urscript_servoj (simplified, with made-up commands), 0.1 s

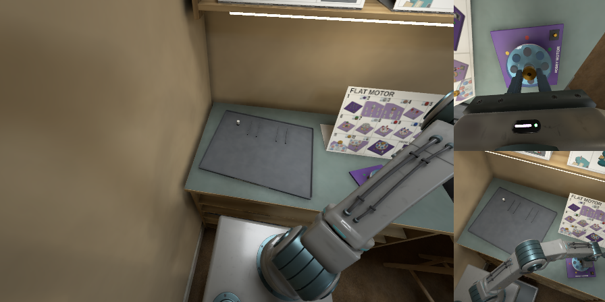R joints 41 39 -11 92 9 50 11, 428 -420 82, 0 0 -100, -92 -39 0, 29. Torso joints 530. Base. Camera -4 164 682, 59 11 -80, 18 -98 0
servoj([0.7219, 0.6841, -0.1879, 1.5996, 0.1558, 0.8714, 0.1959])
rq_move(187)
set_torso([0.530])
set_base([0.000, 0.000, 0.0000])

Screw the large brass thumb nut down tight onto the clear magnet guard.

servoj([0.6347, 0.7042, -0.3190, 1.5930, 0.2653, 0.8859, 0.6369])
rq_move(199)
set_base([0.000, 0.000, 0.0003])
